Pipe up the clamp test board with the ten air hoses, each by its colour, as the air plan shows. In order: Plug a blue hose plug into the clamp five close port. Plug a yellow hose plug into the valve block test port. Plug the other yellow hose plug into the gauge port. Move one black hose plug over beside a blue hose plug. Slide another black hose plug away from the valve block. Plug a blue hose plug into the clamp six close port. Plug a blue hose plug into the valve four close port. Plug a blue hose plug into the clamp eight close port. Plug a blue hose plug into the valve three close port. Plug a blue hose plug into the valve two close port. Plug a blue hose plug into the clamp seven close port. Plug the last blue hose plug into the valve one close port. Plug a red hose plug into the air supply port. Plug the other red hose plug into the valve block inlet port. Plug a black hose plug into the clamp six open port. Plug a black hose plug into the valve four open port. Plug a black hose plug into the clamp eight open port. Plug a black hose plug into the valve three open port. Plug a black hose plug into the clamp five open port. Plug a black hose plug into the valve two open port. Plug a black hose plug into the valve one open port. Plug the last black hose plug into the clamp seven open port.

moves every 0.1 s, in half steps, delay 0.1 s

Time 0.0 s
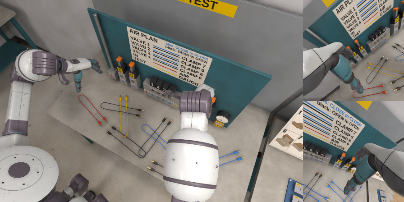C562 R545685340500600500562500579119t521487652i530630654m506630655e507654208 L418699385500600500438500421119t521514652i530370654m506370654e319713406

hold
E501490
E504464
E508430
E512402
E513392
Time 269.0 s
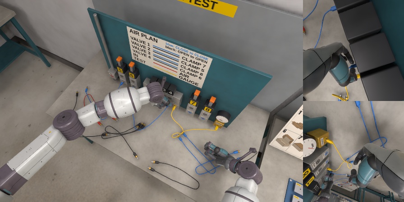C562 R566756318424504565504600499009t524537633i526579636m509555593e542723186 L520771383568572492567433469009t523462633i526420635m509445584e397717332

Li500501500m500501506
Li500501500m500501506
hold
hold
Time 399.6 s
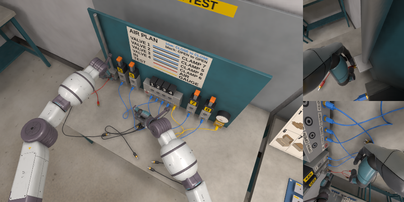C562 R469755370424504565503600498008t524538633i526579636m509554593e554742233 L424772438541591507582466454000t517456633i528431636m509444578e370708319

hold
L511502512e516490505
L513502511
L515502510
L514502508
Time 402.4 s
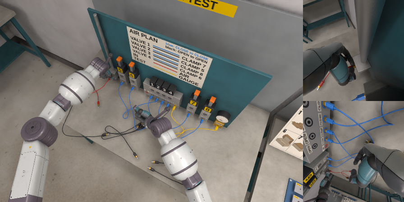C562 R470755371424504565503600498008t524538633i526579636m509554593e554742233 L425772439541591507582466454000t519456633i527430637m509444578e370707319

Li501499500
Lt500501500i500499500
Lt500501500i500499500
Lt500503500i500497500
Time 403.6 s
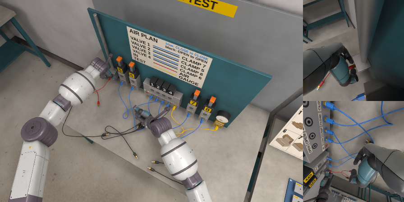C562 R470755371424504565503600498008t524538633i526579636m509554593e554742233 L425772438541591507582466454009t524463633i526421635m509446592e370708319

hold
L497500495
L497498490
L494498490
L494496490
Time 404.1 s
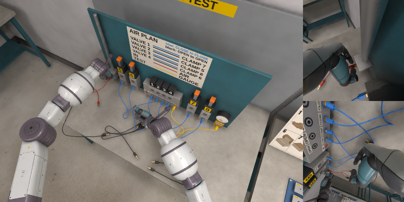C562 R470755371424504565503600498008t524538633i526579636m509554593e554742233 L424772437541591507582466454009t524463633i526421635m509446593e368708319

hold
hold
hold
hold
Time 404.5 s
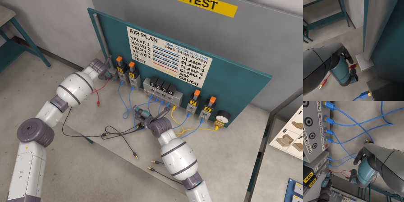C562 R470755371424504565503600498008t524538633i526579636m509554593e554742233 L424772436541591507582466454009t524463633i526421635m509446593e366708319

Li500502500
L499498498t500497500i501505500
hold
Lt500496500i501505500
Lt500497500i500505500
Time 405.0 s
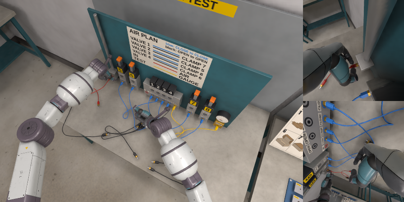C562 R470755371424504565503600498008t524538633i526579636m509554593e554742233 L424771436541591507582466454004t524460633i527425635m509446593e366707318

Lt500497500i500505500
Lt500497500i499500500
Lt500496500i500499500
Lt500496500
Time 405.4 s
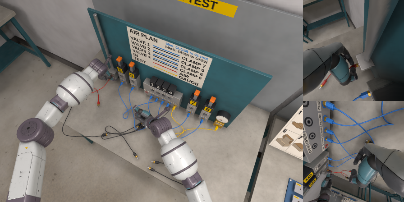C562 R469755371424504565503600498008t524538633i526579636m509554593e554742233 L423771436541591507582466454000t524457634i527428636m509446593e366707318

Lt501497498i501504498
L500500500m500500498
Lt500498498i501506498m500500497
Lt500496498i501506498m500500497
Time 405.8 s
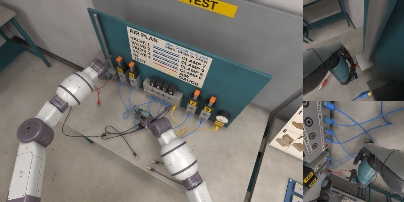C562 R470755371424504565503600498008t524538633i526579636m509554593e554742233 L423771436541591507582466454000t525456633i527428635m509446592e366707318

Lm500500497
Lt500494497i501506497
Li501507497m500500498
Lt500493497i501508496
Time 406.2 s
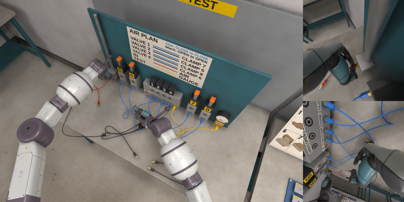C562 R470755371424504565503600498008t524538633i526579636m509554593e554742233 L423771436541591507582466454000t524456633i527429636m509446588e366707318

L504500503
L506502506t501492496m500500499
L507502508i502509495m500500498
L508500509
Lt503491496i502510495
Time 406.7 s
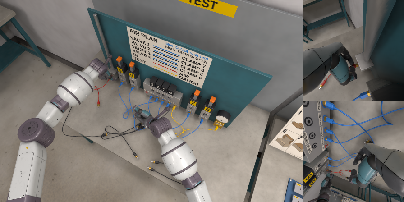C562 R469755371424504565503600498008t524538633i526579636m509554593e554742233 L424772436541591507582466454000t523456633i527429636m509446586e367708319

hold
Lt503490495i502511494m500500499
hold
Lt503489495i502512493
L506502506
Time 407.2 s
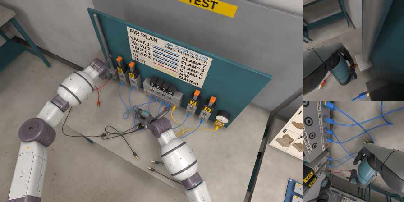C562 R469755371424504565503600498008t524538633i526579636m509554593e554742233 L424771437541591507582466454000t522455633i527429636m509446585e368708319

L507502508t504488494i503513492m500499499
L508500509
L508500509t504487494i503514492m500500498
hold
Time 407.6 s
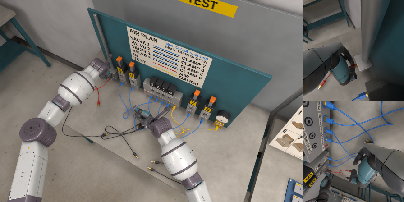C562 R469755371424504565503600498008t524538633i526579636m509554593e554742233 L424772437541591507582466454000t522455633i528429636m509445584e369708319

Lt505486493i502515491m500500499
hold
Lt505485493i503516491m500500499
Lt506484492i504517490
L507500508
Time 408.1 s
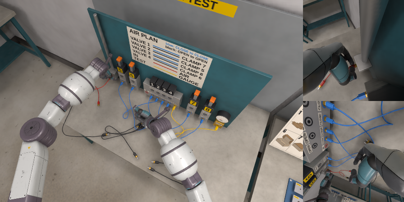C562 R469755371424504565503600498008t524538633i526579636m509554593e554742233 L424771438541591507582466454000t522455633i527429636m509445582e369708319

L508500509
L509500511t506482491i504518489m500499499
Lt505482491
hold
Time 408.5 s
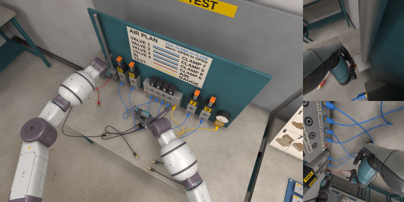C562 R469755370424504565503600498008t524538633i526579636m509554593e554742233 L424771438541591507582466454000t521455633i527429636m509444581e370708319

Lt505481490i504519488m500500499
hold
L506500506t506480489i504520487m500500499
L505500502
L503500498i504521486m500500499
L500500496
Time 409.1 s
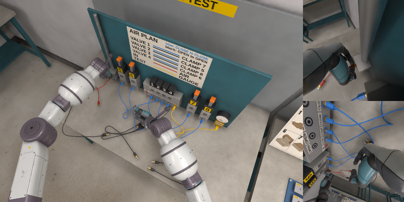C562 R470755371424504565503600498008t524538633i526579636m509554593e554742233 L424771438541591507582466454000t521455633i528429636m509444580e369708319

L500500496
hold
hold
Lt503489495i502511494
Lt499500500i500501500
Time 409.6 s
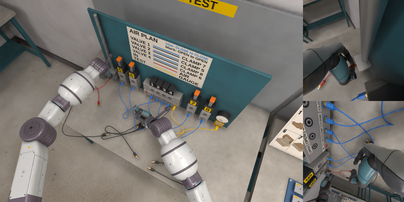C562 R470755371424504565503600498008t524538633i526579636m509554593e554742233 L424772437541591507582466454000t522455633i528429636m509444579e368708319

L500498496t500501500i500499500
hold
Lt500501500i500499500
Lt500502500i500499500
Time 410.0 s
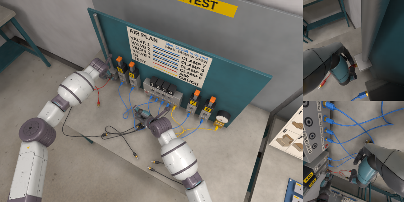C562 R470755371424504565503600498008t524538633i526579636m509554593e554742233 L424771437541591507582466454000t522456633i528427636m509444579e368708319

Lt500505500i499495499m500500501
Lt501506500i498492499m500501506
Li498494499m500500507
Lt501502500i499498500m500500507
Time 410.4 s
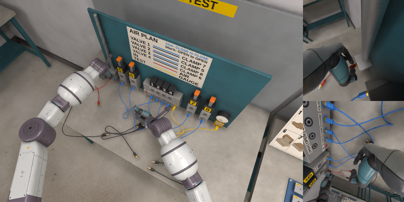C562 R470755371424504565503600498008t524538633i526579636m509554593e554742233 L424771437541591507582466454008t523461633i526420635m509445584e368708319

Lt501501500i500501500m500500507
Lm500501506
hold
Lm500500502
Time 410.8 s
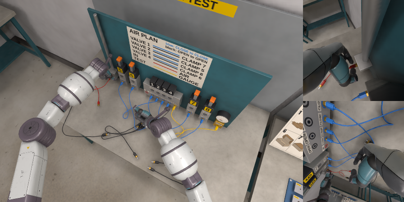C562 R470755371424504565503600498008t524538633i526579636m509554593e554742233 L424771437541591507582466454008t524462633i526421635m509446592e368708319

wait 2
L495490498
L488480495
L478470485
L472466475e451482491
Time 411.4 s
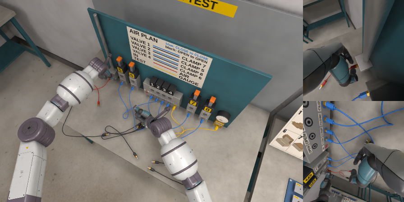C562 R470755371424504565503600498008t524538633i526579636m509554593e554742233 L423769436541591507582466454009t524462633i526421635m509446592e364706318

L469466469
L473472469
L484486477
hold
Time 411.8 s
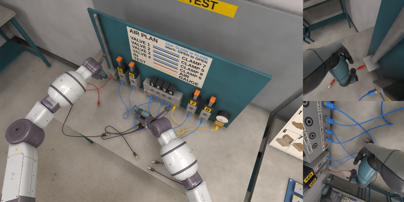C562 R469755371424504565503600498008t524538633i526579636m509554593e554741232 L417763430541591508582467454009t524462633i526421635m509446592e354704316

hold
hold
R507498496 L491494492501508502500
R512498493 L481488479504516502500
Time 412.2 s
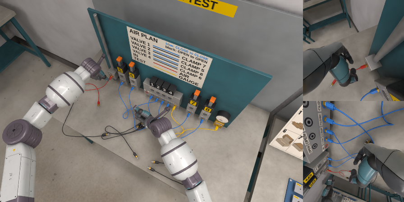C562 R470755371424504565503600498008t524538633i526579636m509554593e555741232 L417762430541591507582466453009t524462633i526421635m509446592e353704315

R521498488 L468484463505526504500
R523498484 L466484452505532504500
R530498483 L464484452506534503500e416488465
R530500483 L469484453506534503500
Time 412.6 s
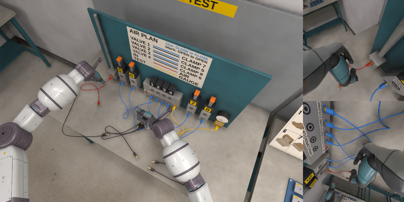C562 R474755368424504565503600498008t524538633i526579636m509554593e558742229 L411759422539592503573471438009t524462633i526421635m509446592e337703309

R531500485 L474486457505534504500
R529498486 L478484462505534504500
R527500483 L479490466504534503500
R527502483e520496479 L479492471505534502500
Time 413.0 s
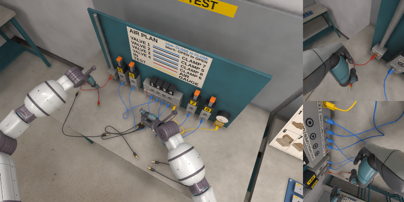C562 R480755365424504565503600498008t524538633i526579636m509554593e562743225 L406756413536593498557477421009t524462633i526421635m509446592e325701303

R531500485 L484496477505534502500
R529500486 L492498482505534502500
R531504485 L495502487505534502500
R529502486 L495502491506532499500
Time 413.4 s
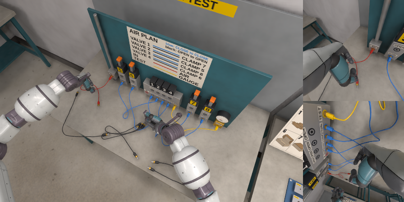C562 R486755362424504565503600498008t524538633i526579636m509554593e566743221 L403756408533594494536481409009t524462633i526421635m509446592e319701298

R529500486 L498504492505532497500
R529498486 L498506492503534498500
R530500488 L497508490503534498500
R530500488 L498508492505534497500e486496487
